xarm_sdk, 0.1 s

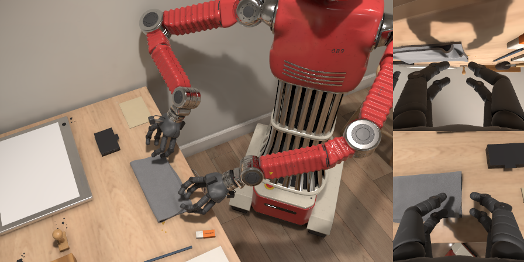R 471 -463 677, 40 -40 -82, -71 -70 -1, 44, tips 18 -30 147, 18 30 147, -18 31 147, -18 -31 146. L 636 -279 680, 43 -76 -49, 87 49 0, 35, tips 19 25 146, 18 -25 147, -18 -25 147, -18 25 147. Camera 1215 30 1793, -59 -26 -76, -35 93 -4
right.set_servo_cartesian([470.9, -463.2, 677.4, -179.6, -34.6, -45.9])
right.set_gripper_position(296)
right.move_thumb(18.4, -29.9, 146.6)
right.move_index(18.4, 30.1, 146.7)
right.move_middle(-18.4, 30.6, 146.7)
right.move_ring(-18.4, -30.6, 146.5)
left.set_servo_cartesian([635.7, -278.6, 680.4, 179.5, 60.8, 119.0])
left.set_gripper_position(233)
left.move_thumb(18.6, 25.4, 146.4)
left.move_index(18.4, -25.2, 146.6)
left.move_middle(-18.4, -24.6, 146.8)
left.move_ring(-18.4, 24.6, 146.8)

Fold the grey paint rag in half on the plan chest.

right.set_servo_cartesian([500.9, -448.0, 691.3, -179.7, -27.4, -45.0])
right.set_gripper_position(298)
right.move_thumb(18.4, -29.2, 146.2)
right.move_index(18.4, 29.9, 146.7)
right.move_middle(-18.4, 31.1, 146.5)
right.move_ring(-18.4, -30.6, 146.7)
left.set_servo_cartesian([636.7, -237.3, 699.4, 179.4, 59.6, 121.4])
left.set_gripper_position(230)
left.move_thumb(18.7, 25.9, 146.4)
left.move_index(18.4, -25.3, 146.4)
left.move_middle(-18.4, -24.9, 147.0)
left.move_ring(-18.4, 24.9, 147.0)
